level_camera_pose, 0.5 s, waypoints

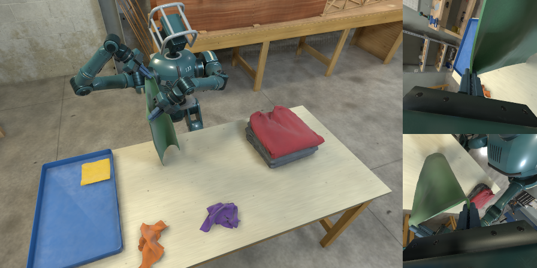R -247 605 1010, 59 80 12, 22 -30 93, 3. L -214 684 799, -74 65 -18, 57 74 36, 3. Base. Camera 1938, 0 70 71, 100 0 0
R438651503559580512522470593003 L446671450426565482557574536003 B500500500

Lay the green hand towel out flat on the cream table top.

R426658503557582501529479593000 L435658446442567453574567506000
